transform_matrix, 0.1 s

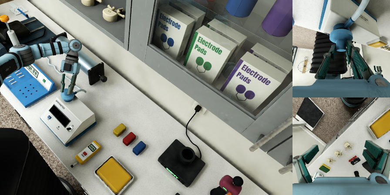R 552 -213 1126, 0 0 -100, 0 100 0, 120. L 243 445 1060, -18 -70 -69, 97 -25 0, 28. Camera 512 -248 1957, 13 59 -80, 99 -5 13
right matrix: -1.000 0.000 0.000 0.552 0.000 1.000 0.001 -0.213 0.000 0.001 -1.000 1.126; gripper: 0.120
left matrix: 0.172 0.969 -0.176 0.243 0.673 -0.246 -0.697 0.445 -0.719 0.002 -0.695 1.060; gripper: 0.028

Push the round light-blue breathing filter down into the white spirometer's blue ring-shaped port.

right matrix: -1.000 0.000 -0.001 0.553 0.000 1.000 0.000 -0.212 0.001 0.000 -1.000 1.126
left matrix: 0.168 0.970 -0.173 0.243 0.673 -0.241 -0.699 0.445 -0.720 0.000 -0.694 1.058; gripper: 0.018
